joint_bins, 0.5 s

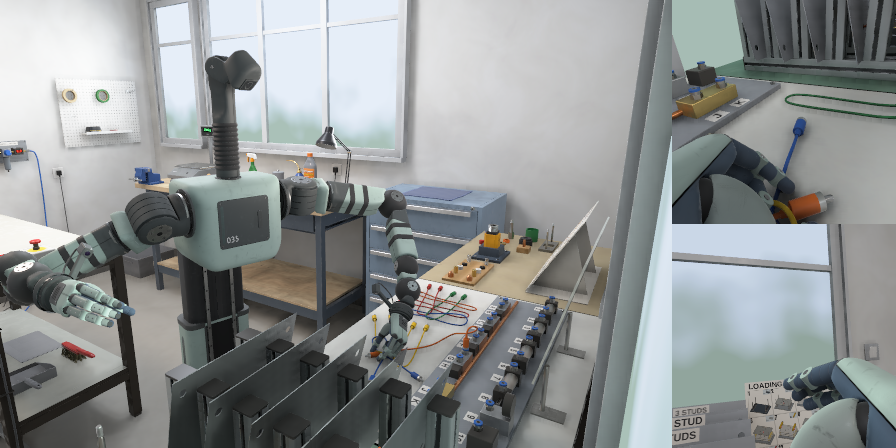R joints 144 123 60 120 35 -11 -52, 447 -390 322, 56 72 -41, 81 -37 45, 81, tips 13 -10 103, 18 89 104, 3 90 105, -11 90 102. L joints 76 70 60 102 3 -20 -66, 415 203 11, -25 -64 -73, -92 38 -2, 17, tips 14 -19 104, 13 -60 105, 5 -36 62, -8 -33 55. Torso joints 790. Base. Camera 1183 -559 632, -75 61 -25, 64 77 -1

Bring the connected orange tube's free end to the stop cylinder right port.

128 128 128 128 128 128 128 255 128 128 128 128 128 128 128 128 128 128 128 128 126 127 127 126 126 127 127 20 130 123 128 128 135 128 128 128 128 128 128 128 128 128 128 128
